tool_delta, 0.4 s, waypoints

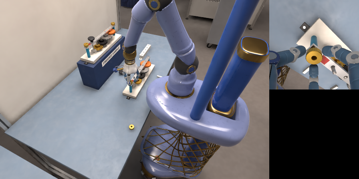R -29 701 760, 0 100 0, 19 0 98, 35, tips 0 -25 146, 21 13 146, -23 12 147. Base. Camera 822, 0 71 70, 100 0 0

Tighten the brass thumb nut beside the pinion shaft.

R500500499501500393502t500499500i502501500m500501500 B500500500
